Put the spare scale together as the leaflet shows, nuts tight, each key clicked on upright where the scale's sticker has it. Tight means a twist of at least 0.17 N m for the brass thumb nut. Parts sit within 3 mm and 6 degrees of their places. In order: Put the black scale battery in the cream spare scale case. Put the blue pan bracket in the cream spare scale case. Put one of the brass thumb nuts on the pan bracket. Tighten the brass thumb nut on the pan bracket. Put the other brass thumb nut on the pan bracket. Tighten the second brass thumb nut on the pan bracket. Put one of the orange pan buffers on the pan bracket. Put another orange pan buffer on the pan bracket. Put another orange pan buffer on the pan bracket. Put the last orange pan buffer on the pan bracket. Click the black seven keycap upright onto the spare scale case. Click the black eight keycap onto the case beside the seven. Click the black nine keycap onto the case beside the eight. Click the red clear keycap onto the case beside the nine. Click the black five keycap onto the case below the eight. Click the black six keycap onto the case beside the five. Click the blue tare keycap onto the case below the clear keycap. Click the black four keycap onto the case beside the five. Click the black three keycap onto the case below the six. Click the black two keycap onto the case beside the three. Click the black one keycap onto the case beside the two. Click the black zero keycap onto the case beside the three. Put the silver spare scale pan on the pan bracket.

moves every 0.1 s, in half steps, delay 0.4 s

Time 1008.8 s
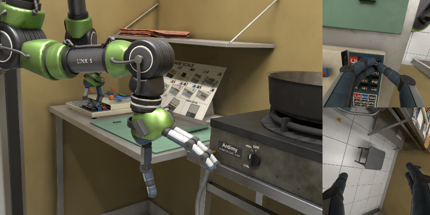C512 R511567410553581475573441465126t500425646i512574647m488574647e419511453 L421587655503600503424504435004t500511644i512491646m488489646e426510580

Lm500499501
hold
hold
L502500498500502502500
L502502498
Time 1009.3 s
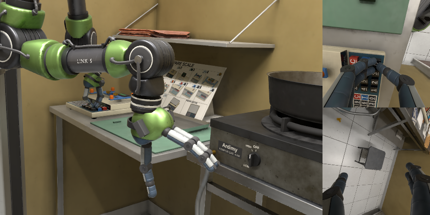C512 R511567410553581475573441465126t500425646i512574647m488574647e419511453 L421587655503600503424504435000t500509644i512492646m488491646e426510580

L502502498500504500500
L502504498500504500500
L502504496500504500500
L502504496500504500500
hold
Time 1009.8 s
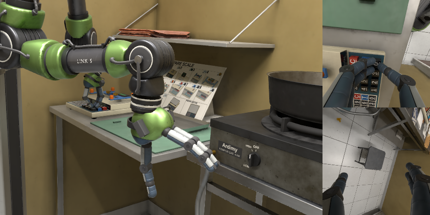C512 R511567410553581475573441465126t500425646i512574647m488574647e419511453 L421588655503600503424504435005t500512645i512490646m488490647e426510580

hold
hold
L504504499t500500501
L504508499
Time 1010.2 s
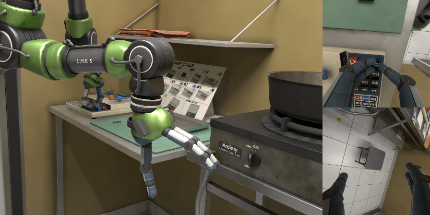C512 R511567410553581475573441465126t500425646i512574647m488574647e419511453 L421588655503600503423504437005t500512645i512490646m488490647e426510580

L504510499i500499501
L504514499
L502516498
L502516496
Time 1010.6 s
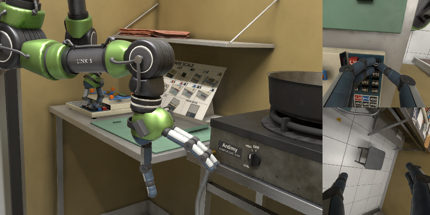C512 R511567410553581475573441465126t500425646i512574647m488574647e419511453 L421588655503600503422504437005t500512646i512490646m488490647e426510580

hold
Li500498501
L502516496
hold
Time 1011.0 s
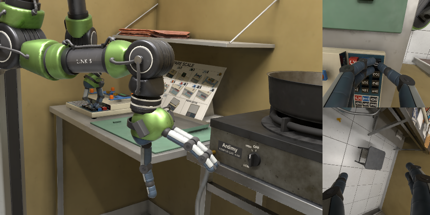C512 R511567409553581475573441465126t500425646i512574647m488574647e419511453 L421588655503600503422504437005t500512646i512490646m488490647e426510581

Li500498502
hold
Lt500505500i500494502m500496500
L502508496t500506500i500492502m500495500
L503496494t500507500m500496500
L507482493502500500500t500511501i500486503m500494500
L520468488504500499500t500507501i500485503
L547466476509500493500t500502500i500494500
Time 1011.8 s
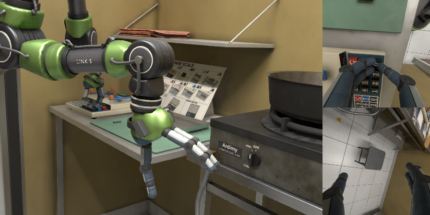C512 R511567409553581475573441465126t500425646i512574647m488574647e419511453 L421589655503600503422504437007t500512645i512490645m488487647e426510581

L580472460512502487500i500501499
L614488442516500482500i500504499
L644498431519500480500
L663502422519498478500
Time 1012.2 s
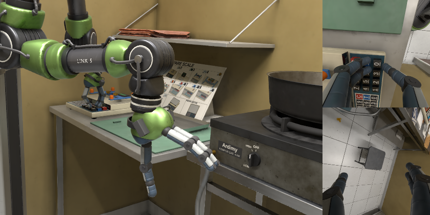C512 R511567410553581475573441465126t500425646i512574647m488574647e419511453 L423585654504600505422506438025t500522646i512477648m488482647e426511577

L676500415517496478500
L676500415515496476500
L674500415515496476500
L672502417515496476500
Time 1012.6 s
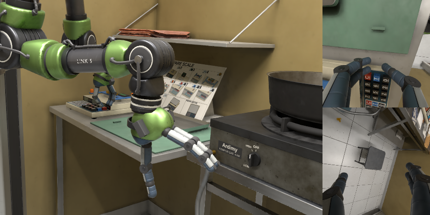C512 R511567409553581475573441465126t500425646i512574647m488574647e419511453 L440584646512599512423517439023t500521645i512480647m488481647e427513568

L673502419515494476500
L665508420515494478500
L650512426515494480500
L623516435512496483500
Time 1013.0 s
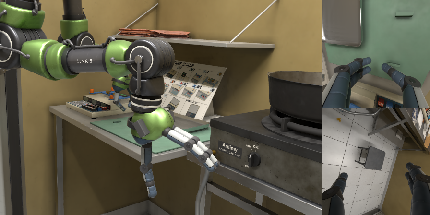C512 R511567410553581475573441465126t500425646i512574647m488574647e419511453 L466583634522595522427531439023t500521645i512481647m488481647e426514558

L593520447510498485500
L563522462
L539522477
L522520487502500496500
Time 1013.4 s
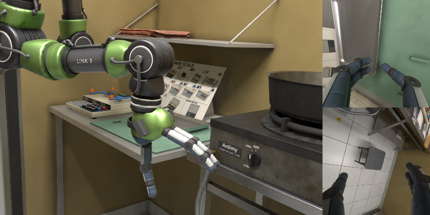C512 R511567410553581475573441465126t500425646i512574647m488574647e419511453 L491584623531590530433544440023t500521645i512481647m488481647e426515555

L515516494
L509512495
L504510497
hold
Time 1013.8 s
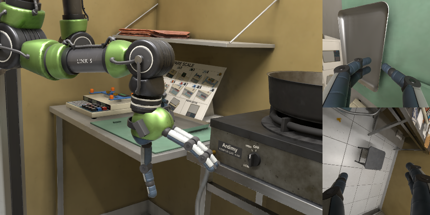C512 R511567410553581475573441465126t500425646i512574647m488574647e419511453 L501587617536587534436549442023t500521645i512481647m488481647e427515555

L502504498
hold
hold
hold
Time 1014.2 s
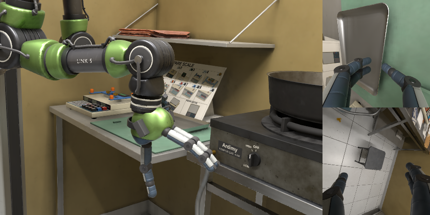C512 R511567410553581475573441465126t500425646i512574647m488574647e419511453 L502589617536587534436550442023t500521645i512481647m488481647e427515555

hold
L502504498
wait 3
L500518496
L499532494
L499538494498500500500
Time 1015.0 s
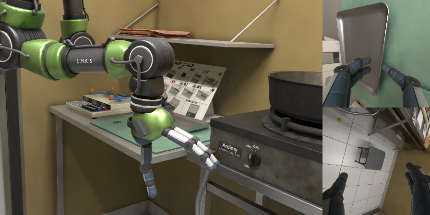C512 R511567410553581475573441465126t500425646i512574647m488574647e419511453 L502589617536587534436550442023t500521645i512481647m488481647e428515555

L500532496
L500524498
L500518498
hold
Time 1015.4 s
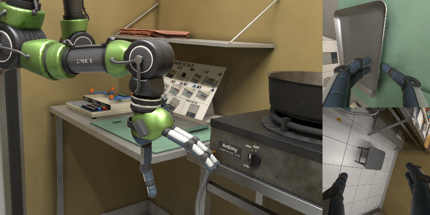C512 R511567410553581475573441465126t500425646i512574647m488574647e419511453 L501593616536587534436550442023t500521645i512481647m488481647e428514555

L502508498
L502504498
hold
hold
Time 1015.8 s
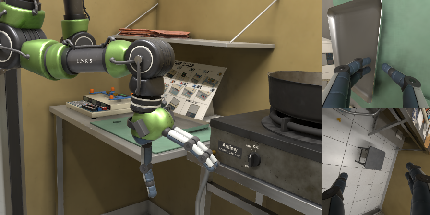C512 R511567410553581475573441465126t500425646i512574647m488574647e419511453 L501595616537587534436550441023t500521645i512481647m488481647e428514556

Lt500495500i500506500m500505500
hold
Lt500495500i500506500m500505500
Lt500495500i500506500m500506500
Lt500495500i500506500m500505500
Lt500495500i500506500m500506500
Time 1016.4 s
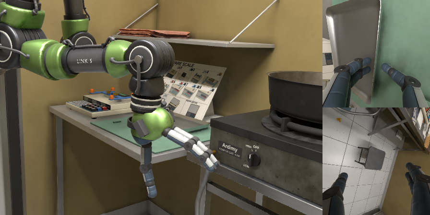C512 R511567410553581475573441465126t500425646i512574647m488574647e419511453 L501596616537587534436550441018t500518645i512483647m488483647e428514556

Lt500495500i500501499m500501499
Lt500495500m500500499
Lt500495500
Lt500498499i500506499m500505499
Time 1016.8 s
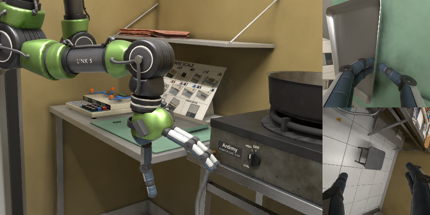C512 R511567410553581475573441465126t500425646i512574647m488574647e419511453 L501596616537587534436550441008t500513645i512488647m488488647e428514556

Lt500488493i500515495m500514495
Lt500478485i500523489m500522490
Lt500474482i500524487m500524488
Lm500522488
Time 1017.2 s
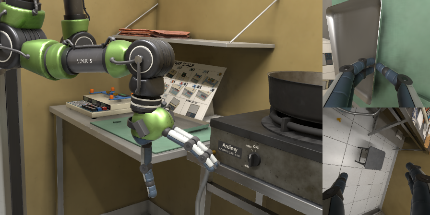C512 R511567410553581475573441465126t500425646i512574647m488574647e419511453 L501596616537587533436550441001t500507646i512489647m488489647e428514556

Li500524487m500523488
Lt500475484
L502500498502500498500
L502498498509500491500
L500494496516500482500
L499488494523500475500
L499482494528500471500
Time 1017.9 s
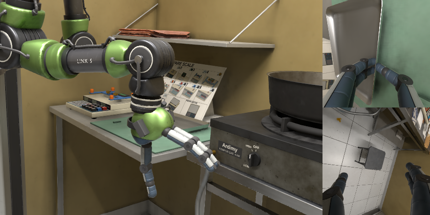C512 R511567410553581475573441465126t500425646i512574647m488574647e419511453 L501596616537587533436550441000t500505643i512492646m488492646e428514556

L497478494530500469500
L497474494530500468500t500476485i500525486m500524487
L497464494528500469500
L499454494526500471500
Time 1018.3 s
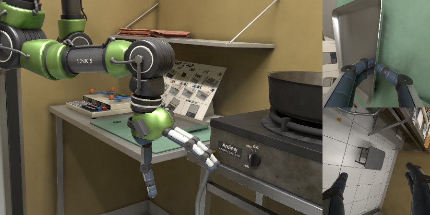C512 R511567410553581475573441465126t500425646i512574647m488574647e419511453 L501595616544580540441560446000t500505643i512492647m488492646e422515551

L500446496t500478486i500527484m500526485
L502444496512500487500
L502458496507500493500
Lt500479488
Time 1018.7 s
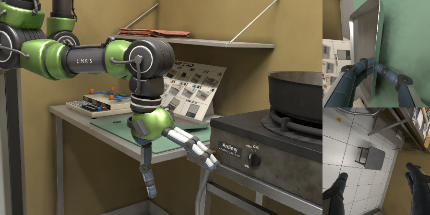C512 R511567410553581475573441465126t500425646i512574647m488574647e419511453 L501591616554567550450574455000t500505643i512491648m488490647e415514545

L502490498
hold
L502498498
hold
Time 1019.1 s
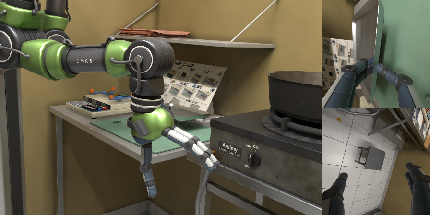C512 R511567410553581475573441465126t500425646i512574647m488574647e419511453 L501583616559559555457581460000t500504642i512491648m488490647e410513542

L500498500i500528483m500527484
L486494512
L468490528
L443484549502502498500t500480489
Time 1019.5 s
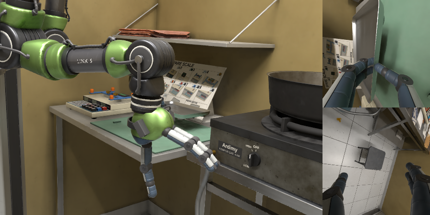C512 R511567410553581475573441465126t500425646i512574647m488574647e419511453 L501582616560558555457581461000t500505642i512491648m488490647e409513541

L425478565
L414472578
L411468582
L409466583
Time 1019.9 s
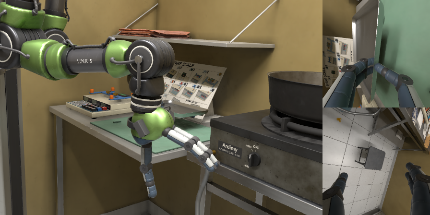C512 R511567410553581475573441465126t500425646i512574647m488574647e419511453 L498581618560558555457581461000t500505642i512491648m488490647e409513540

L407462583
L407464585
L404466587502500500500t500481490i500529482m500528483
L404472587
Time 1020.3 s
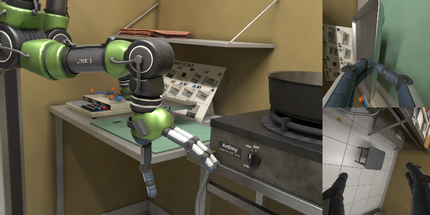C512 R511567410553581475573441465126t500425646i512574647m488574647e419511453 L485577630561558554457581461000t500505642i512491648m488490647e412513536

L403478587
L401482584
L401482584502500500500
L401482584
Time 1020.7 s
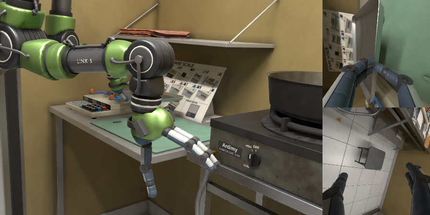C512 R511567410553581475573441465126t500425646i512574647m488574647e419511453 L468571645561558554456581461000t500505643i512491648m488490647e419514539

L401480584
L403482585500500500500t500482491
L405484585
L408484587500502500500
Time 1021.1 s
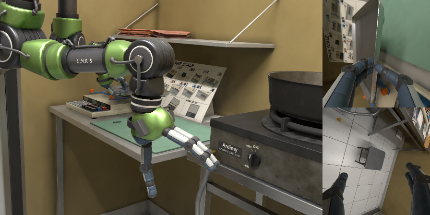C512 R511567410553581475573441465126t500425646i512574647m488574647e419511453 L452568658561558554456581462000t500505643i512491648m488491647e423515548

L411484586
L413486584
L418492578
L425504565502500502500
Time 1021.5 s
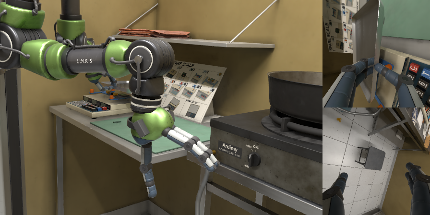C512 R511567410553581475573441465126t500425646i512574647m488574647e419511453 L437566672561559553456581461000t500505643i512491648m488491647e421514562

L439514551t500482492i500529481m500528482
L458520533
L473522519
L489520509
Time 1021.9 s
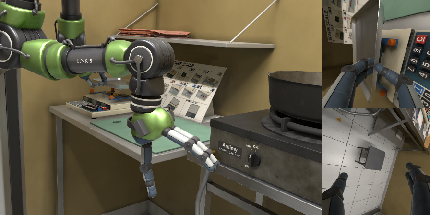C512 R511567410553581475573441465126t500425646i512574647m488574647e419511453 L424565685561559552455581462000t500505643i512491648m488491647e417511577

L498516504
L500510500
L500506498500500498500
hold
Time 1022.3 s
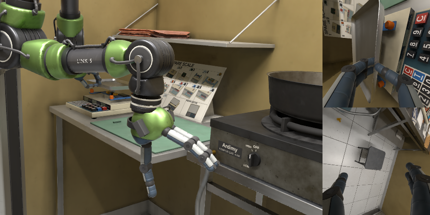C512 R511567410553581475573441465126t500425646i512574647m488574647e419511453 L418569689561560552454580461000t500505643i512491648m488491647e415509583

L502500498
Lt500483492i500530480m500529481
hold
L502498496
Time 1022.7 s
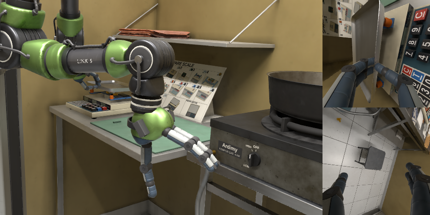C512 R511567410553581475573441465126t500425646i512574647m488574647e419511453 L418570690561560552454580461000t500505643i512491648m488491647e414509584

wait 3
L502496496
hold
hold
L502496496
hold
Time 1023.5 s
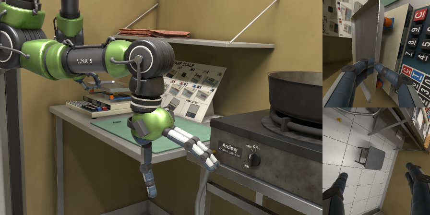C512 R511567410553581475573441465126t500425646i512574647m488574647e419511453 L417570690561560552454580461000t500505643i512491647m488491647e414508584

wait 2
L500500496
L500504496
L499508494504500497500
L499512494
L499514494502500498500
L503514494500500500500i500531479m500530480
L504512497498500504500
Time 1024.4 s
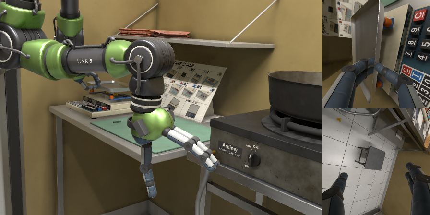C512 R511567410553581475573441465126t500425646i512574647m488574647e419511453 L417571690561560552454580461000t500505643i512491647m488491647e414509584

L506512499498500504500
L504510499498500504500
hold
hold
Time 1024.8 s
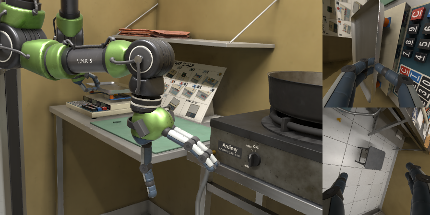C512 R511567410553581475573441465126t500425646i512574647m488574647e419511453 L417573689561560552455580461000t500505643i512491647m488491647e414508584

hold
hold
L500498498
hold
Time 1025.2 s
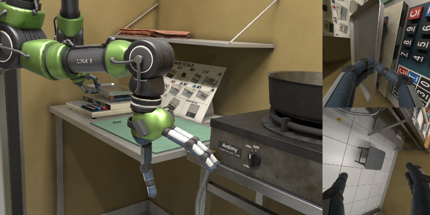C512 R511567410553581475573441465126t500425646i512574647m488574647e419511453 L417575689560562551453579460000t500505643i512492647m488491647e414508585

L502500498500500500500t500487495i500524486m500523487
L502500498t500496498i500509496m500508496
Lt500501500i500499500m500499500
Lt500502500i500498500m500498500
Lt500503500i500497499m500497499
Lt500504500i500497499m500497499
Lt500515502i500487499m500488499
Lt500518502i500488499
Lt500511502i500492500m500492500
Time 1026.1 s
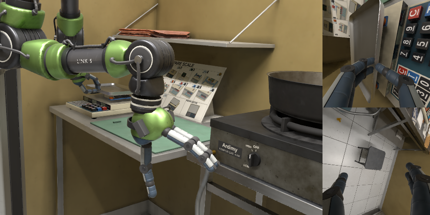C512 R511567410553581475573441465126t500425646i512574647m488574647e419511453 L417575689560562551453578460002t500507643i512489648m488488648e414508585

Li500498500m500498500
L502496496
L497482492
L490464487t500504500i500496500m500496500
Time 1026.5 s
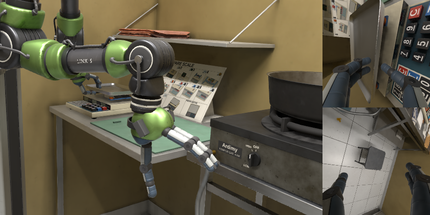C512 R511567410553581475573441465126t500425646i512574647m488574647e419511453 L417575689560562551453578460027t500522645i512478646m488479646e414508585

L485448476500500502500t500513500i500487500m500487500
L482438466498500504500t500521500i500479500m500479500
L481424445493500507500t500525500i500474500m500474500
L481408429491500511500t500527500i500473500m500473500
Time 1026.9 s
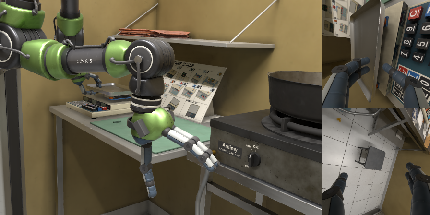C512 R511567410553581475573441465126t500425646i512574647m488574647e419511453 L416573689560562551453578460030t500524646i512477647m488477646e414508584

L483392413488500515500t500524500i500472500m500473500
L483386409486500516500t500523500i500479500m500476500
L488396418488500515500i500486499m500484499
L492416435489500511500t500509499i500492499
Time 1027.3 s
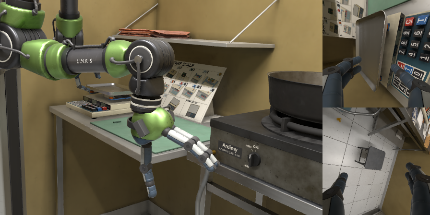C512 R511567410553581475573441465126t500425646i512574647m488574647e419511453 L413562682557565550450576458083t500551646i512450647m488451647e415511578

L497446457
L499472478496502503500i500498500
L501488490
hold
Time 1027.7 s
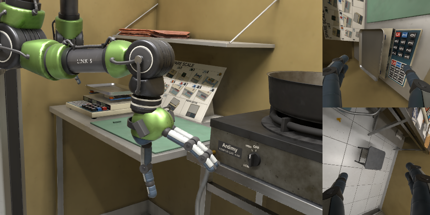C512 R511567410553581475573441465126t500425646i512574647m488574647e419511453 L410546669552573546445569453126t500574646i512428647m488427647e417512571

hold
hold
hold
hold
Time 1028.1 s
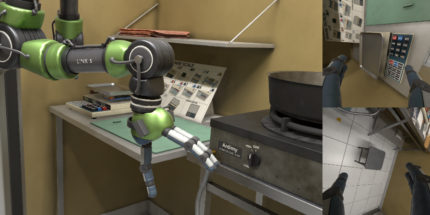C512 R511567410553581475573441465126t500425646i512574647m488574647e419511453 L410542667551574544443567452126t500575645i512426647m488426647e417513570

hold
hold
hold
hold
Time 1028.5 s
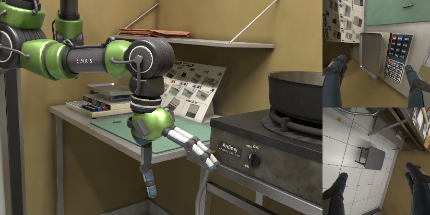C512 R511567410553581475573441465126t500425646i512574647m488574647e419511453 L410542667551574544443567452126t500575645i512426647m488426647e417513570

hold
hold
hold
hold
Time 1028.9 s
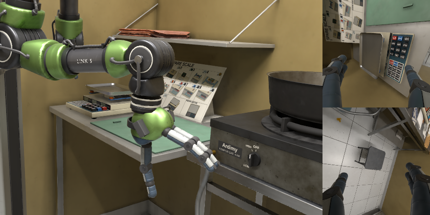C512 R511567410553581475573441465126t500425646i512574647m488574647e419511453 L410542667551574544443567452126t500575645i512426647m488426647e417513570

done
